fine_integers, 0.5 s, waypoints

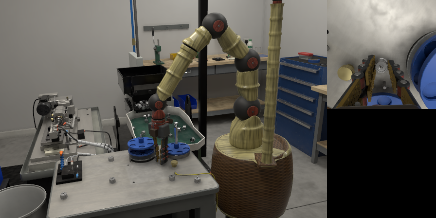R 446 120 26, -1 0 -100, 84 -54 0, 26. Base. Camera 275 1406 690, 11 -95 -31, -99 -10 -4
44567,11978,2570,-27511,-15125,100,2591,0,0,0

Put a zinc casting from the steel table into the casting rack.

43644,11290,5497,-27506,-15121,81,0,15,16,0
